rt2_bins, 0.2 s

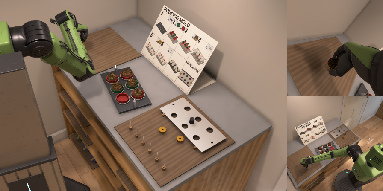R 533 -385 114, 1 0 -100, 65 -76 1, 40, tips 15 18 124, 24 73 125, 7 73 125, -10 43 56. Base. Camera -952 -169 1120, 67 -27 -69, -36 -93 1

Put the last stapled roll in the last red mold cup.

0 93 143 128 128 128 124 187 128 128 128 128 128 128 128 128 128 128 128 128 128 128 128
